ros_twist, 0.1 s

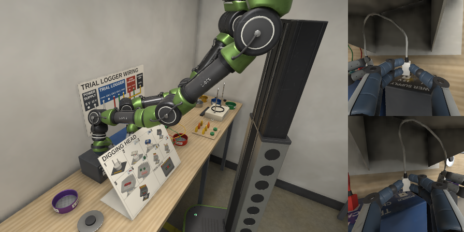R 544 36 109, -9 52 -85, 31 82 47, 9, tips 0 -13 144, 12 13 146, -12 13 145. L 595 152 116, -40 -16 -90, 45 82 -35, 9, tips 0 14 144, 12 -12 145, -12 -12 146. Base. Camera 239 844 766, 10 -88 -47, -99 -13 4

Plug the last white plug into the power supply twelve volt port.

right_twist: {linear: {x: 0.030, y: 0.013, z: -0.077}, angular: {x: -0.21, y: -0.22, z: -0.25}}
right_gripper: {position: 0.000}
right_thumb: {thumb_x: 0.000, thumb_y: 0.000, thumb_z: 0.000}
right_index: {index_x: 0.000, index_y: 0.000, index_z: 0.000}
right_middle: {middle_x: 0.000, middle_y: 0.000, middle_z: 0.000}
left_twist: {linear: {x: -0.008, y: -0.026, z: -0.078}, angular: {x: -0.22, y: -0.29, z: 0.30}}
left_gripper: {position: 0.000}
left_thumb: {thumb_x: 0.000, thumb_y: 0.000, thumb_z: 0.000}
left_index: {index_x: 0.000, index_y: 0.000, index_z: 0.000}
left_middle: {middle_x: 0.000, middle_y: 0.000, middle_z: 0.000}
cmd_vel: {linear: {x: 0.000, y: 0.000}, angular: {z: 0.00}}
